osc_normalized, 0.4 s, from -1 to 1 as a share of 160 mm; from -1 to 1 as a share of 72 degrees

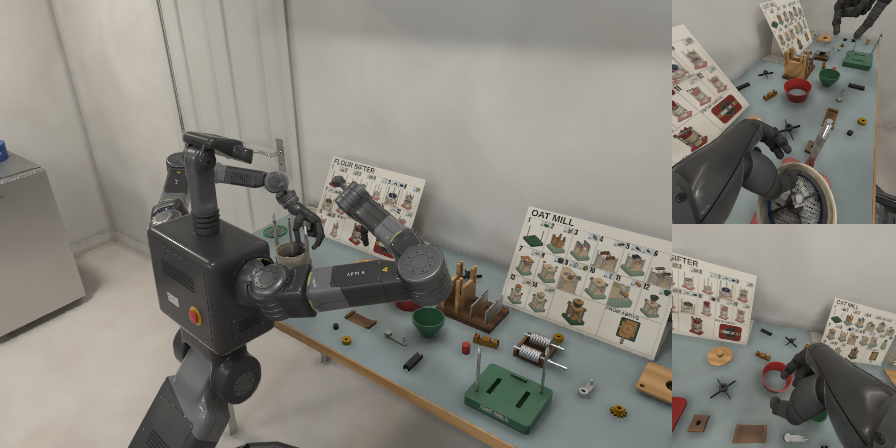R 418 -164 263, 9 33 -94, 97 -26 0, 18, tips 15 24 124, 15 70 126, 6 43 74, -10 40 66, -21 39 59. L 411 109 152, -43 -30 -85, -75 64 15, 26, tips 15 -26 124, 23 -68 125, 6 -67 125, -10 -40 66, -21 -39 60. Base. Camera -560 -1044 991, 61 64 -46, 70 -71 -6

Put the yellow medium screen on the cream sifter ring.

[0.000, 0.000, 0.000, 0.000, 0.000, 0.000, 0.63, 0.000, 0.000, 0.000, 0.000, 0.000, 0.000, 0.000, 0.000, 0.000, 0.000, 0.000, 0.000, 0.000, 0.000, 0.000, 0.239, 0.216, 0.126, 0.000, 0.000, 0.000, 0.45, 0.000, 0.000, 0.000, 0.000, 0.000, 0.000, 0.000, 0.000, 0.000, 0.000, 0.000, 0.000, 0.000, 0.000, 0.000, 0.000, 0.000, 0.000]
